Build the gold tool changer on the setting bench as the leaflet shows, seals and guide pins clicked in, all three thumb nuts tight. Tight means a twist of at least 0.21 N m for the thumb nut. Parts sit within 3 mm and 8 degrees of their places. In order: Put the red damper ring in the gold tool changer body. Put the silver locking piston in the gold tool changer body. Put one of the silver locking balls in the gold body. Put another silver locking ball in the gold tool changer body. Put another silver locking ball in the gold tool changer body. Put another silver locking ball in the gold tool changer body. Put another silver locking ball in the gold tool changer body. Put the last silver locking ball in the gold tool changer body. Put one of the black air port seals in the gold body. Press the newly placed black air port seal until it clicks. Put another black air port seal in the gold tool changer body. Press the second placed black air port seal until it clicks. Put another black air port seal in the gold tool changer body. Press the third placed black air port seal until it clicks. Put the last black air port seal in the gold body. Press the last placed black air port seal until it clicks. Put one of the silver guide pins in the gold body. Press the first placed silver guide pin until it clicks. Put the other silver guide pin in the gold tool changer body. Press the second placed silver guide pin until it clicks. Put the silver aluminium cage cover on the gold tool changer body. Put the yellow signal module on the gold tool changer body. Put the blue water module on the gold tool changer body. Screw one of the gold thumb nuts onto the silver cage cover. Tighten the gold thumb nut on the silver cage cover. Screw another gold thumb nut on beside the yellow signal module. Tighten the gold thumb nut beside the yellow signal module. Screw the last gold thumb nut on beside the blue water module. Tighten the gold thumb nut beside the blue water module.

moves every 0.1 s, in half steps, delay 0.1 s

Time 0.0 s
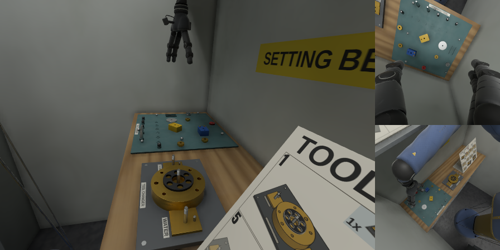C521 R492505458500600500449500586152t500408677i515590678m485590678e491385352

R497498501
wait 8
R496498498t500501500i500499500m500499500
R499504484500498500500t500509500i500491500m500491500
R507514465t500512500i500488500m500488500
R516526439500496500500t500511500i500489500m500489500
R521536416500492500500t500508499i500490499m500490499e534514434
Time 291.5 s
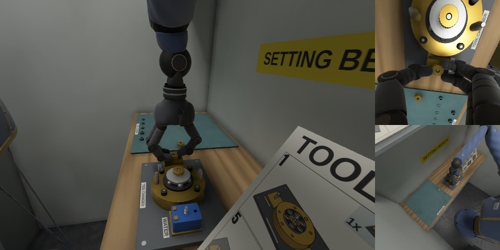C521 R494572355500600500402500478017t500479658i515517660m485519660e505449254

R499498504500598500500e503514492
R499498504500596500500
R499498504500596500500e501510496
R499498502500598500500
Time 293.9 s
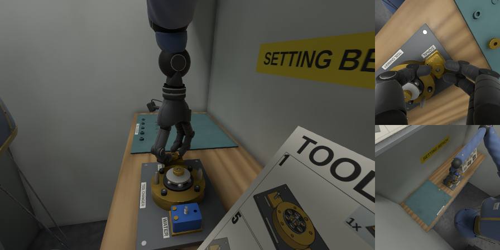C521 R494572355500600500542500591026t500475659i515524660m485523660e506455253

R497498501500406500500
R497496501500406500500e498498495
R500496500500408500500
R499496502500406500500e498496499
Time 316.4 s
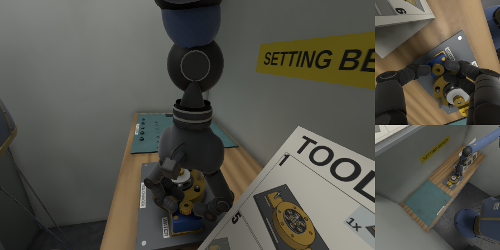C521 R504572308500600500405501532026t500475658i515524660m485524660e482462206

R497498503500404500500
R497498503500404500500e498502495
R496498501500404500500
R496496501500404500500e497502497
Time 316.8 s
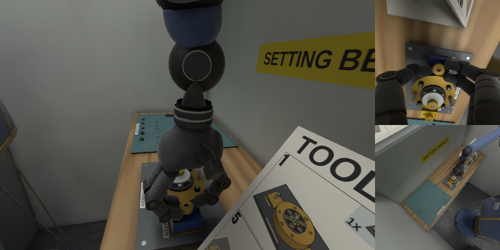C521 R504572308500600500408500461026t500475658i515524660m485524660e482461206

R496496501501404498500
R497496503501404498500e497500497
R497498503498404499500
R497496503498406499500
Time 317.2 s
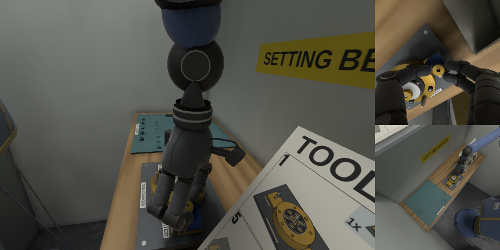C521 R504572308500600500458500409026t500475658i515524660m485524660e482460206

R496498501500406500500e496504494
R496496499500404500500
R496496501500404500500e496500494
R496498501500404500500
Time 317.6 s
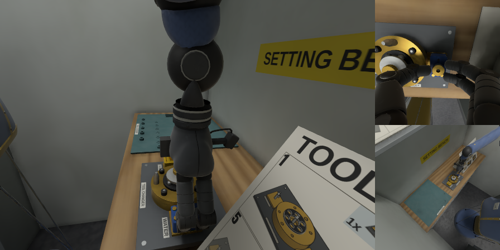C521 R504572308500600500528499404026t500475658i515524660m485524660e482459207

R496498501500404500500t500504500i500495499m500496500e496504492
R496498501500406500500t500505500m500495500
R498496499500408500500i500495499e496504494
R498496499500434500500t500498500i500495500m500495500
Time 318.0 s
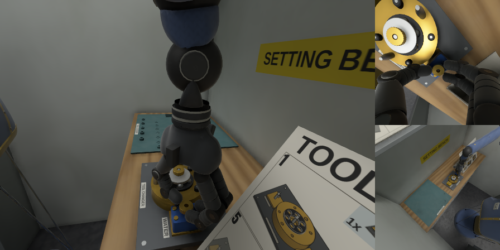C521 R503572308500600500585500448021t500478659i515521660m485521660e482459207

R498496499500472500500i500495500m500495500
Rm500501500
Rt500502499i500500499m500500499
Rt500505498i500500499m500499499
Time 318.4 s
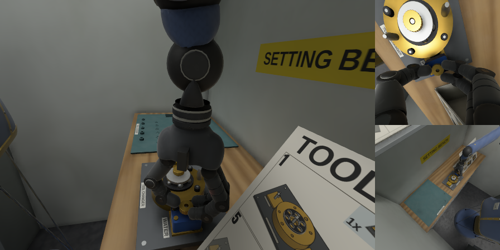C521 R504572308500600500597500476019t500476659i515517660m485518660e482459206

R495498502501530498500t500506498i500499499m500497499
R497498503501570498500t500503499m500498499e499504497
R499498502500590500500t500503499i500497499m500496499
R499498502500596500500
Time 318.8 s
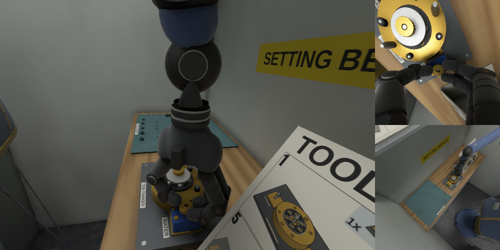C521 R503572308501600500588499452017t500479658i515518660m485519660e482459206

R499498502500596500500t500504499i500496499m500495498e499510496
R497498501500594500500
R497498501500596500500e498506495
R499498502500598500500i500496498
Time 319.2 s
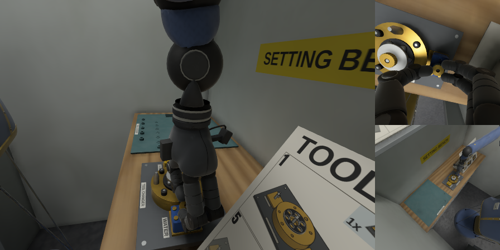C521 R504572308500600500535499406017t500479658i515518660m485519660e482460207

R499498502500596500500e499508496
R499498502500596500500
R499498502501594498500e498506495
R499498502501596498500
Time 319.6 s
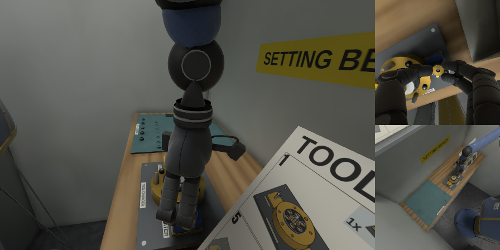C521 R504572308500600499463500407017t500479658i515518660m485519660e483460207

R499498502500596500500e498510493
R499498502500596500500
R499498502500596500500e497508490
R499498502500594500500
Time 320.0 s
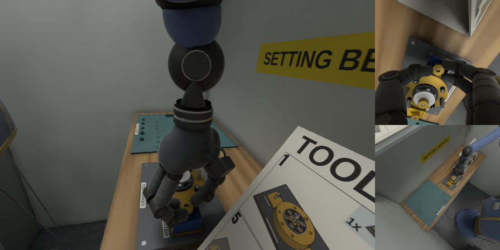C521 R504572308500600500410500456017t500479658i515518660m485519660e483461206

R499498502500596500500e498506495
R499498502501596498500
R499498502501594498500e496508492
R499498502500596500500
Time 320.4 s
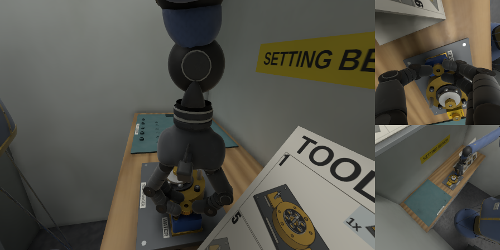C521 R504572308500600500404500527017t500479658i515518660m485519660e482462206

R499498502500596500500e498506495
R499498502500596500500
R499496502500594500500
R499498502500596500500e498508493
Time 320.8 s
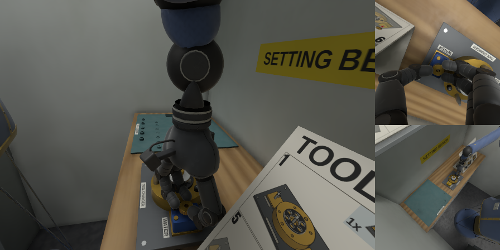C521 R504572308500600500446500584017t500479658i515518660m485519660e482463205

R497498501500596500500
R497498501500596500500e498506495
R499498502500594500500
R497498501500594500500e498502499
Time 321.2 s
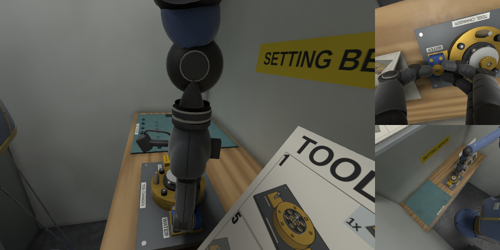C521 R503572308500600500516500599017t500479658i515518660m485518660e482463205

R497496501500596500500
R497498501500596500500t500502499
R497498501500598500500t500501500i500498499m500498499e498508495
R497498501500596500500t500499500i500501500m500501500
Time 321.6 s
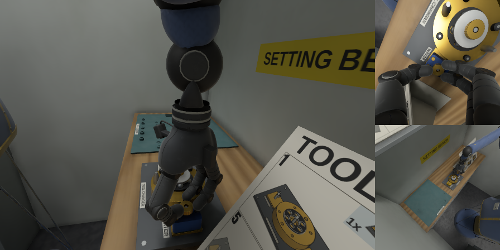C521 R503572308500600500577500564017t500479658i515518660m485518660e482464205

R497496501500574500500t500498500i500502500m500502500
R497498501500536500500t500497500i500504500m500504500
R497498501t500497500i500504500m500504500
hold
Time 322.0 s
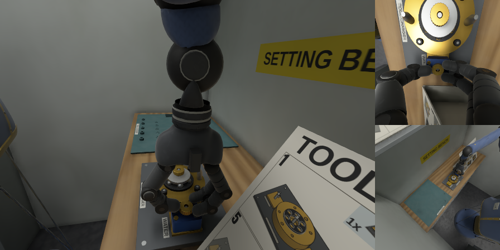C521 R503572308500600500599500516021t500476659i515519660m485520660e483464205

Rt500499500i500503500m500502500
R497498501501478498500e496498499
R498498499501440498500
R498496499500412500500
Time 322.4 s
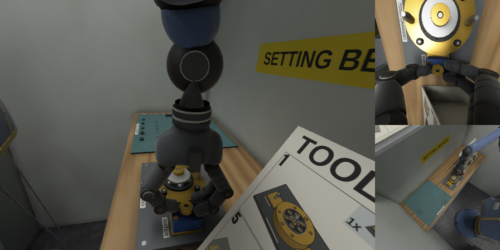C521 R503572308500600500597500522026t500475659i515523660m485523660e483464205

R498496499498406499500e499502497
R497496501498404499500
R497496501500404500500e497502497
R498498499500402500500
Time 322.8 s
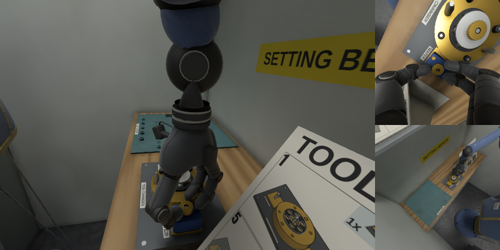C521 R504572308500600500561500579026t500474659i515524660m485523660e483463205

R500496500500404500500e496500494
R499498502500406500500
R499496502500404500500
R497498501500404500500e498504495
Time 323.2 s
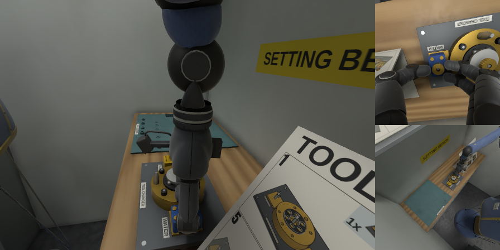C521 R504572308500600500492500600026t500474659i515524660m485523660e482463205

R497498501501404498500
R497496501499406497500e498498499
R497496501498404499500
R499496504500404500500e498498499
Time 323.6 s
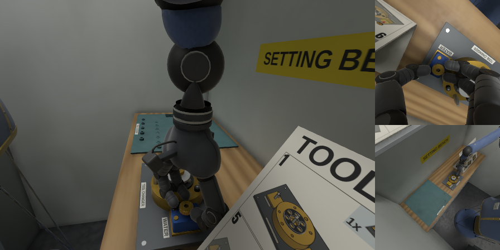C521 R504572308500600500428500569026t500474659i515524660m485523660e482462205

R499498504500404500500
R497496501500406500500
R497498501500406500500e498504495
R497498501501406498500
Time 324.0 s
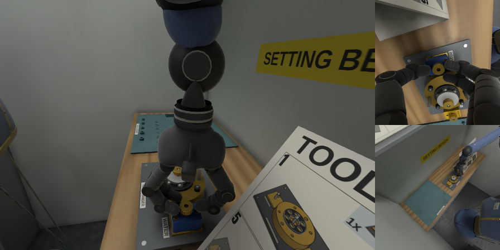C521 R504572308500600500400500503026t500474659i515524660m485523660e482462206

R497496503499404497500e499500497
R496496501498404499500
R497496503500404500500e498500499
R497498501500404500500
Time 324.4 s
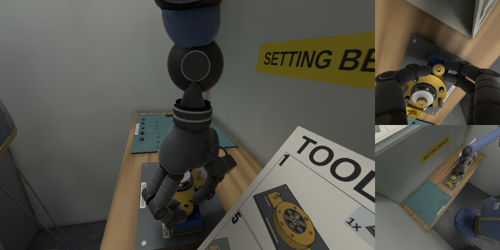C521 R504572308500600500423500436026t500474659i515524660m485523660e483461207

R496498501500404500500e497502497
R496498501500406500500
R497496503500406500500e498502495
R496496501500404500500
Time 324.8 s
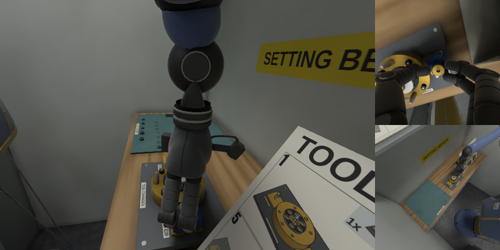C521 R504572308500600500485500401026t500474659i515524660m485523660e482460207

R496496501500404500500e496500494
R496498501500404500500
R496496501501404498500t500502500i500499500m500499500e496504494
R496498501501404498500t500506500i500495500m500495500
